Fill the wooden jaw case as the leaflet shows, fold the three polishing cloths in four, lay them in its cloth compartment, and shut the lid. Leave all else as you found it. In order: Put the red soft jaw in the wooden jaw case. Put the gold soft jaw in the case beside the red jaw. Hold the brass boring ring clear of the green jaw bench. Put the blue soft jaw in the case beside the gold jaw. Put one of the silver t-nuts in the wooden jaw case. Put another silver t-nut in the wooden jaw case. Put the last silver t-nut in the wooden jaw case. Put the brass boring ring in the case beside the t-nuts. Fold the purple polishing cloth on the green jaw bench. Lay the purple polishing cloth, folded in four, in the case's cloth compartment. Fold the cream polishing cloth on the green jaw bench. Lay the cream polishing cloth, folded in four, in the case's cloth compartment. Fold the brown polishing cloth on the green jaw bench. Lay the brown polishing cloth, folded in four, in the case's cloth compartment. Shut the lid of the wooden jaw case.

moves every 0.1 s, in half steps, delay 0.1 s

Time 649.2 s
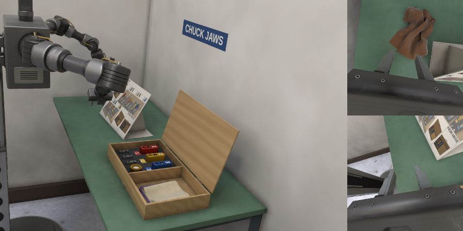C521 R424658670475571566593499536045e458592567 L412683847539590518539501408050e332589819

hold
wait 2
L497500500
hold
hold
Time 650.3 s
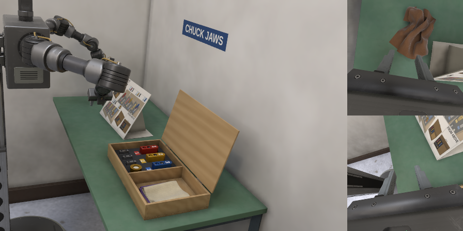C521 R424658670475571566593499536045e458592567 L412683847540590518539501408050e332590819

L488500493 B506500500
L483500492 B508500500
L479500492e476492502 B510500500
L476500489e476490502 B512500500
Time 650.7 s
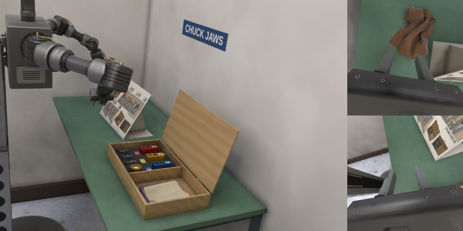C521 R426658671475571566593499536045e460592568 L412683847540590518540501408050e332589821

L474500488 B513500500
L471500486 B515500500
L470500487 B516500500
L468500486 B516500500
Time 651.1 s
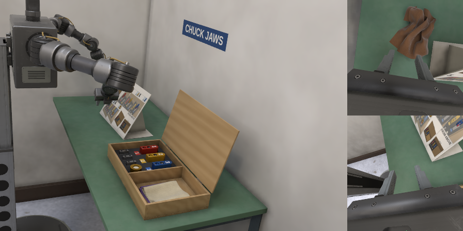C521 R431658674475571566593499536045e465591570 L411683847539590518540501408050e332588823

L466500485 B517500500
L463500482 B517500500
L463500482 B518500500
L465500484 B517500500
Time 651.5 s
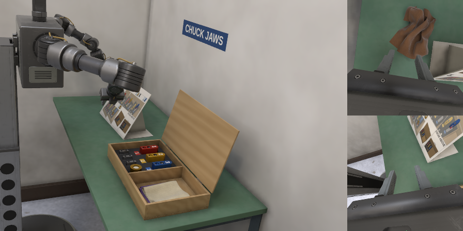C521 R438658677475571566593499536045e472591573 L411683847540590518540501408050e331588826

L468500483 B517500500
L468500483 B516500500
L466500485 B515500500
L470500487 B514500500
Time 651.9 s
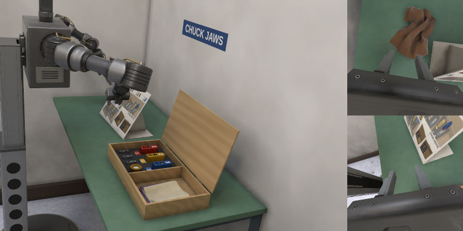C521 R444658679475571566593500536045e478591576 L411683847540590518540501408050e330588829

L471500488 B513500499
L477498488 B512500500
L480500490 B510500500
L484500491 B508500500
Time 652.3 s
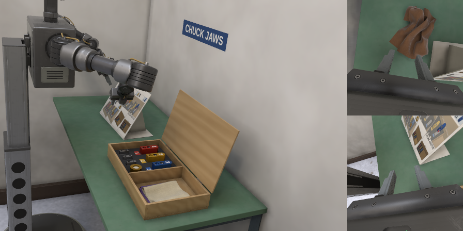C521 R448658682475571566593500536045e483591578 L411683847539590518540501408050e330588831

L485500494 B506500500
B504500500
L492498497
hold
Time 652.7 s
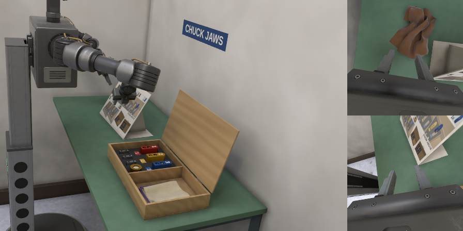C521 R451658682475571566593500536045e485591579 L411683847539590518539501408050e330588831

hold
hold
hold
L500500500500500500496
L500504503499502502500
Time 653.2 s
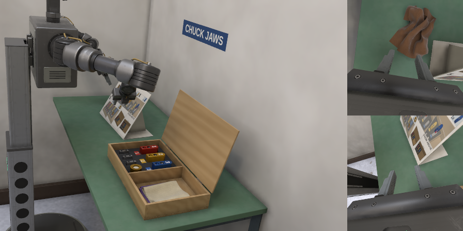C521 R450658682475571566593499536045e485591579 L411683846539590518539501408050e329588831

L502510504499504504500
L502518507500508507500
L504526511497510510500
L505536516498514513500
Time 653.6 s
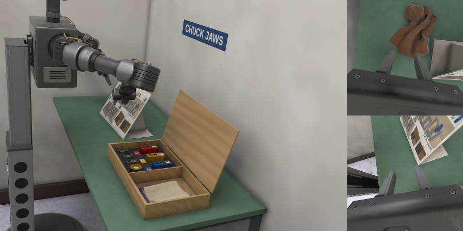C521 R450658682475571566593499536045e485591579 L411684847538591517537502407046e332589832

L506542519498518516500
L506544519497520518500
L506544522497520518500
L506544522497518518500
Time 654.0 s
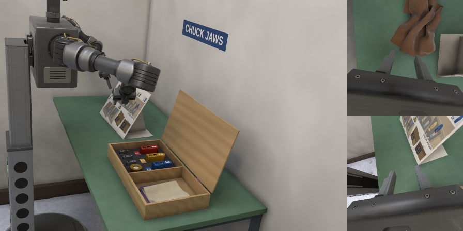C521 R450658682475571566593499536045e485591579 L412691850531594512527503404046e341590832

L506544522497518518500
L504544521497518518500
L506544522497518518500
L506544522498520519500
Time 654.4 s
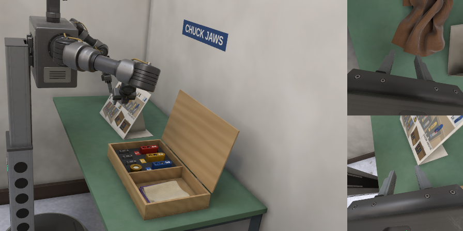C521 R450658682475571566593499536045e485591579 L413700855521598506515503401046e353593832

L506544522498520519500
L504544521498520519500
L504542521497518518500
L504538518498516516500
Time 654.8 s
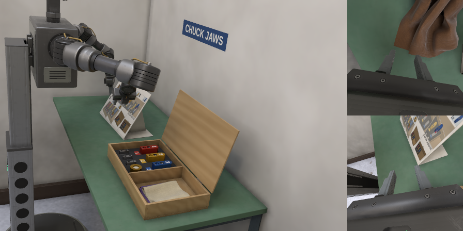C521 R451658682475571566593499536045e485591579 L414708859510599502502502400046e367599829

L504532518498514513500e559548467
L503524512500510510500e545544473
L501516508500506507500e530534477
hold
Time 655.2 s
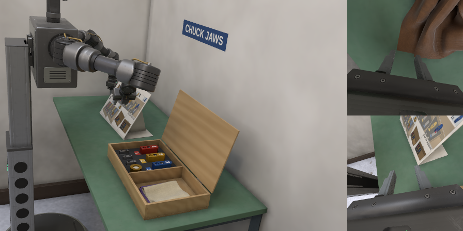C521 R451658682475571566593500536045e485591579 L415714862501600500492500400046e379607824

hold
hold
L502510501
L503520502501500498500
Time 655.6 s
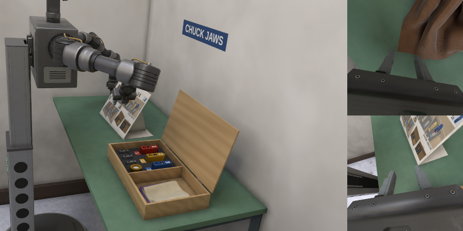C521 R450658682475571566593499536045e485591579 L415715862500600500491500400046e382610822

L503526502
L502524501
L500520500
L499514502
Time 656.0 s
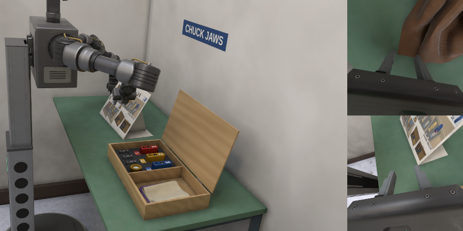C521 R451658682475571566593499536045e485591579 L416719863500600500491500400046e383614820

L500508500
hold
hold
hold
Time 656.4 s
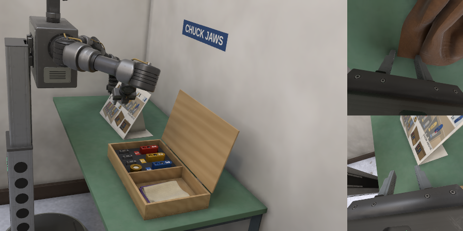C521 R450658682475571566593499536045e485591579 L416721863500600500491500400046e384616819

hold
hold
hold
L502500501
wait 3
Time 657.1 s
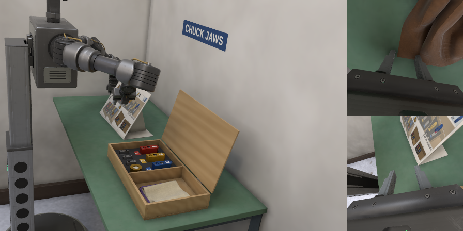C521 R451658682475571566593499536045e485591579 L416721863500600501491501400046e385616819

L498502499499500502500
L498504499
L498506499
L500506500
hold
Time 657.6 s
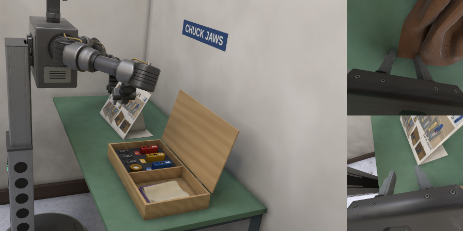C521 R450658682475571566593499536045e485591579 L416722863500600500491500400046e386617818

L498504499
hold
hold
L500504500
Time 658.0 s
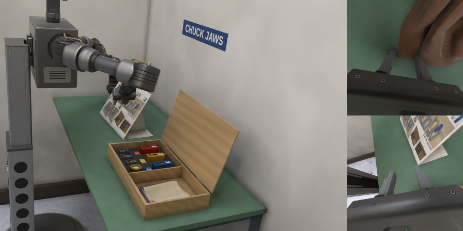C521 R450658682475571566593499536045e485591579 L416722863500600500491500400046e386618817

hold
L500504500500502500500
hold
hold
hold
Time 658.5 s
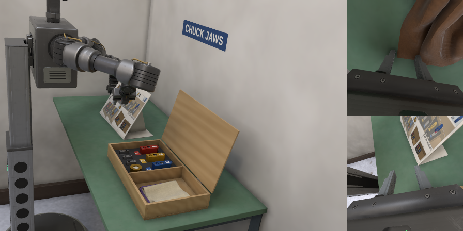C521 R450658682475571566593499536045e485591579 L416722863500600499490499401046e386618817

L500506497500498500497
L499508494
L498508493502498501500
L499508494502500501497
L499508494
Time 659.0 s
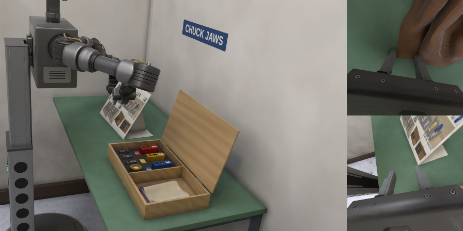C521 R450658682475571566593499536045e485591579 L416722862500600500491500400040e386617818

L499508494500500500497
L499508492
L498508493503500500497
L499508492
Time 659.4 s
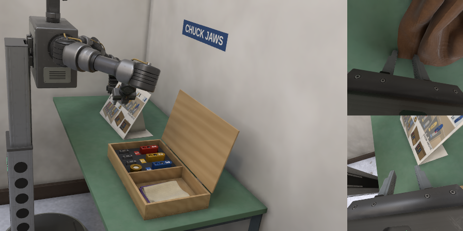C521 R450658682475571566593499536045e485591579 L416722861500600499491499400033e385616818

L499508494502500501497
L499508494500500500500
L501508498500500500497
L500508500
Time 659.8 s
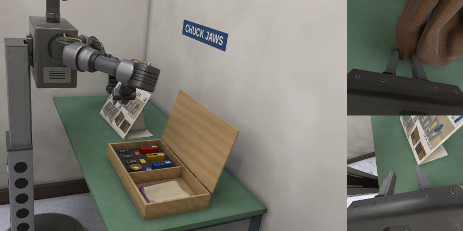C521 R450658682475571566593499536045e485591579 L415722860500600500491500400027e383615820

L499508502502500501497
hold
L499508502502500501497
hold
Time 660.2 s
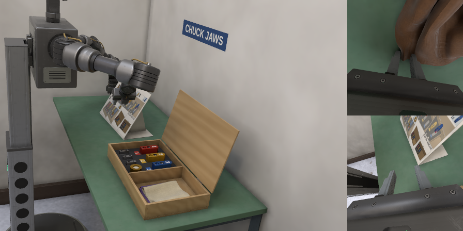C521 R450658682475571566593499536045e485591579 L415722859500600500491500400021e383615820

L499510502501502498497
L500512500
L500512500503502500497
L500512497502500501500
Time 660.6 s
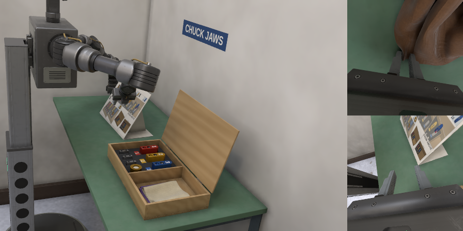C521 R450658682475571566593499536045e485591579 L415722859501600500490500400016e383615820

L500514497502500501497
L498514496
L498514496502500501497
L499514494
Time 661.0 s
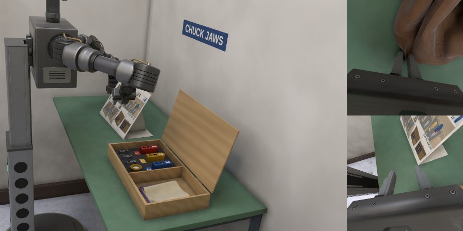C521 R450658682475571566593499536045e485591579 L415722858500600500490500400010e382615820

L499514494500500500497
L498514493500500500500
hold
L498514496
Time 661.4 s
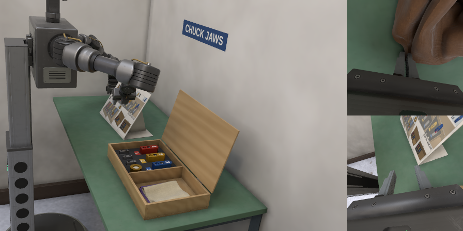C521 R450658682475571566593499536045e485591579 L415722858500600500491500400005e381614821

hold
hold
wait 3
L498510496
L497504498
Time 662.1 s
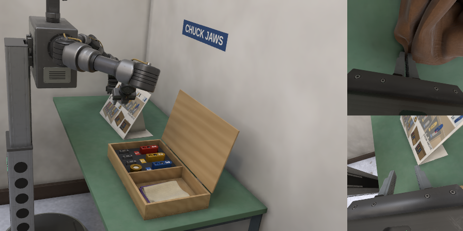C521 R450658682475571566593499536045e485591579 L415722858500600501491501400005e381614821

L498494499
L497484500
L497470500500500500495
L496462499
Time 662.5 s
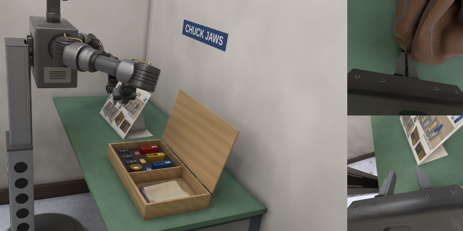C521 R451658683475571566593500536045e485591579 L415721858500600500491500400003e380612822

L496456499
L496454499499502502500
L494452498
L492448497
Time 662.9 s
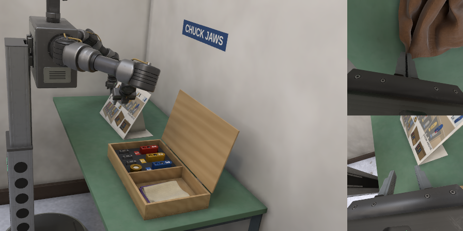C521 R450658682475571566593499536045e485591579 L414711857500600500490500401002e376604826

L491442496500502500500
L488436493500504500500
L486434492500504500500
L486434492500504500500
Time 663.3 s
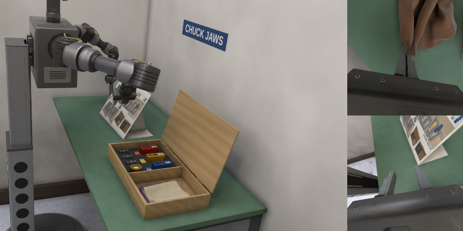C521 R451658682475571566593499536045e485591579 L412702856500600500488500401002e371597828

L488436493
L488436493499504502500
L488436493499504502500
L486434492
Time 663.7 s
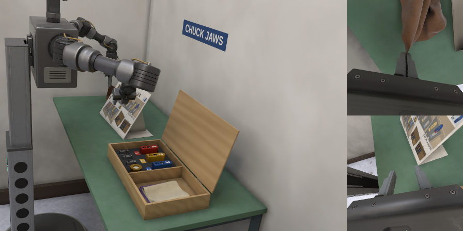C521 R450658682475571566593499536045e485591579 L410689855500600500486500401002e364590831

L483434490500504500500
L482436487499506502500
L479436484500506503500
L477436480501506506500
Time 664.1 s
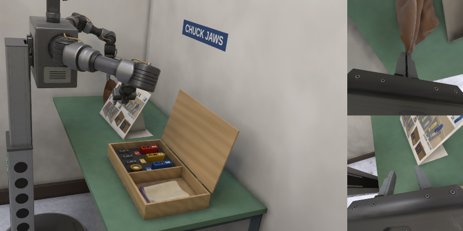C521 R450658682475571566593499536045e485591579 L407676853499600500482500402002e356582832

L474436478501506506500
L475438476501506506500
L475438476500506503500e471466498
L475436476500508503500e475458496
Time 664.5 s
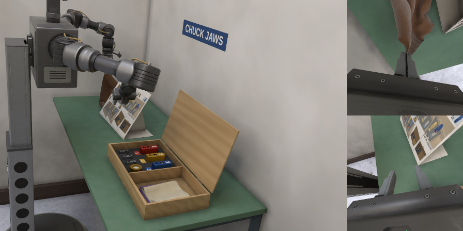C521 R451658682475571566593500536045e485591579 L403665849497600501479500402002e351578832

L474436475499508504500e476454495
L474438475501506506500e479460494
L474438475501506506500e478460493
L475440476501506506500e482456491
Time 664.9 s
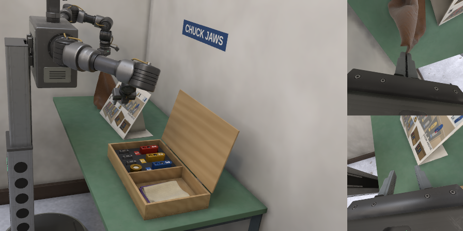C521 R450658682475571566593499536045e485591579 L398654845494600502475500403002e345570831

L476444479499506504500e484448488
L479452482499506504500e488454489
L485464486e490462490
L490476490500502503500e498476493
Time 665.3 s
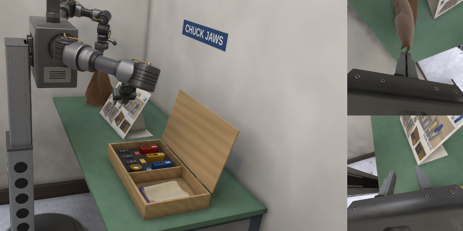C521 R450658682475571566593499536045e485591579 L393644841492600502471500404002e342562830

L496488495
hold
hold
hold
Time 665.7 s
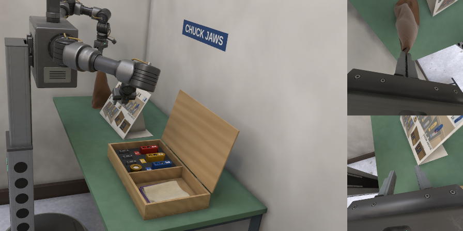C521 R451658682475571566593499536045e485591579 L393641840491600502471500404002e341559829

hold
hold
hold
hold
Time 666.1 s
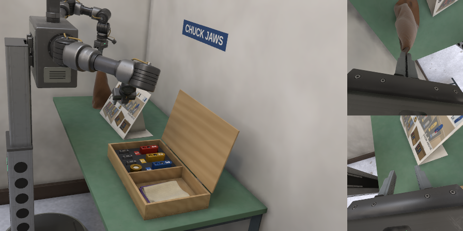C521 R450658682475571566593499536045e485591579 L393641840491600502471500404002e341559829

hold
hold
hold
hold
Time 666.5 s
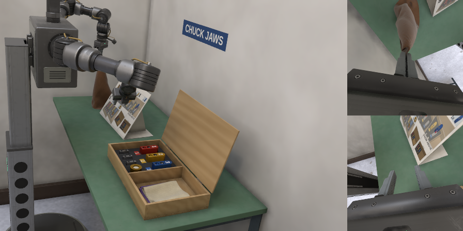C521 R450658682475571566593499536045e485591579 L393642840491600502471500404002e341559829

hold
hold
hold
hold
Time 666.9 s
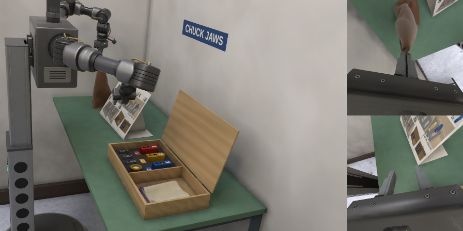C521 R450658682475571566593499536045e485591579 L393642840491600502471500404002e341559829

hold
hold
hold
hold
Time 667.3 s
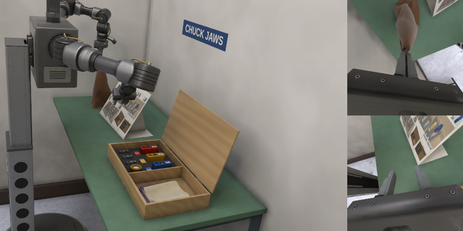C521 R450658682475571566593499536045e485591579 L393642840491600502471500404002e341559829

hold
hold
hold
hold
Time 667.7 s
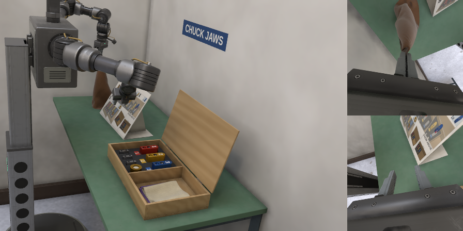C521 R450658682475571566593499536045e485591579 L393642840491600502471500404002e341559829

hold
B497500500
B485500500
B469500500
B454500500
B448500500
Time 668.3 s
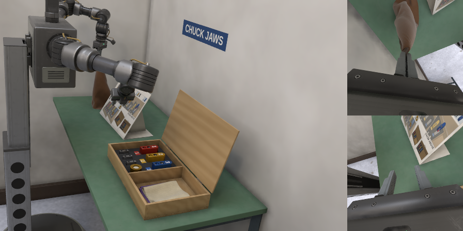C521 R447658681474571566593500536045e480591576 L389642839490599502471499404002e336559826

B446500500
B454500500
L508502503 B467500500
hold
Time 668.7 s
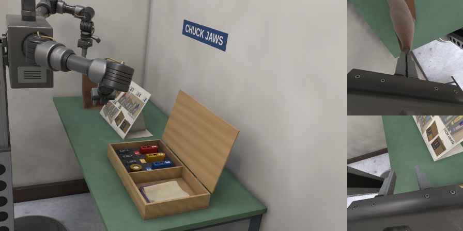C521 R425657671475571566593499536045e461591568 L367641828492600503471500404002e317559818

hold
hold
hold
hold
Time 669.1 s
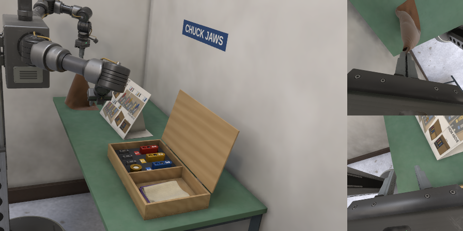C521 R424658670475571566593500536045e458591566 L366642828491600502471500404002e314559816

hold
hold
hold
hold
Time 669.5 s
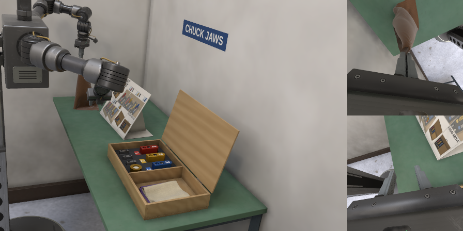C521 R422657670475571566593499536045e458591566 L365641827491600502471500404002e314559816

hold
hold
hold
hold
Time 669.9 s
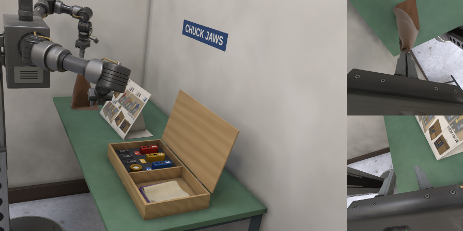C521 R423658670475571566593500536045e458591566 L366642828491600502471500404002e314559816

hold
hold
hold
hold
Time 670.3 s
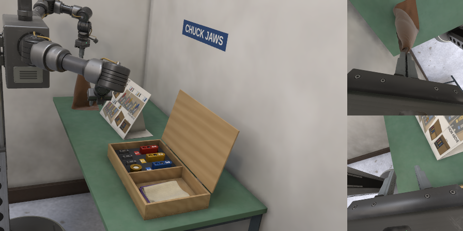C521 R423658670475571566593499536045e458591566 L365641828491600502471500404002e314559816

hold
hold
hold
hold
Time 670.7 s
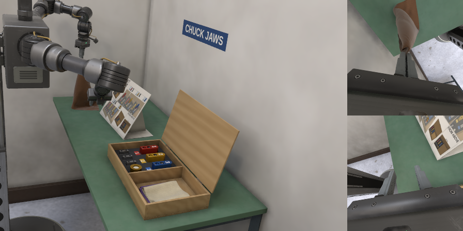C521 R423658670475571566593499536045e458591566 L365641828491600502471500404002e314559816

hold
hold
hold
hold
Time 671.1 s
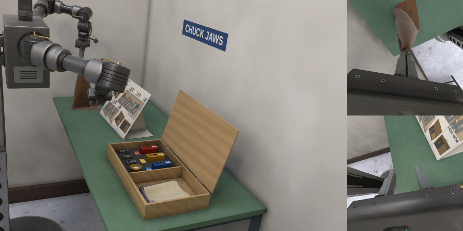C521 R423658670475571566593499536045e458591566 L365641828491600502471500404002e314559816

hold
hold
hold
hold
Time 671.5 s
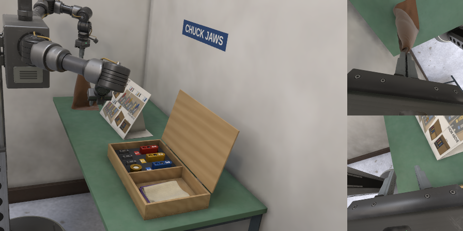C521 R423658670475571566593499536045e458591566 L365641828491600502471500404002e314559816

hold
hold
hold
hold
